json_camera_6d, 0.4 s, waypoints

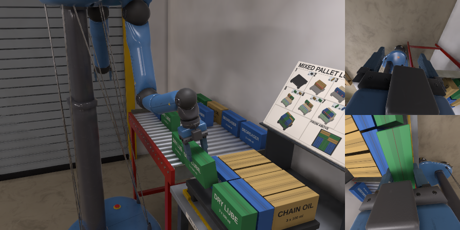R 92 146 1100, 20 90 38, -91 31 -26, 55. L -509 -264 2183, -1 94 34, 97 -8 24, 94. Base. Camera 687, 1 -94 -34
{"right": {"position": [0.092, 0.146, 1.100], "rotation": [0.352, 0.291, -0.890, -0.914, 0.312, -0.259], "gripper": 0.055}, "left": {"position": [-0.509, -0.264, 2.183], "rotation": [-0.249, -0.333, 0.909, 0.968, -0.077, 0.237], "gripper": 0.094}, "base": [0.000, 0.000, 0.000]}

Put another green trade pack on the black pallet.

{"right": {"position": [0.110, 0.219, 1.119], "rotation": [0.353, 0.291, -0.889, -0.913, 0.313, -0.260], "gripper": 0.045}, "left": {"position": [-0.509, -0.264, 2.184], "rotation": [-0.249, -0.333, 0.909, 0.968, -0.077, 0.238], "gripper": 0.094}, "base": [0.000, 0.000, 0.000]}
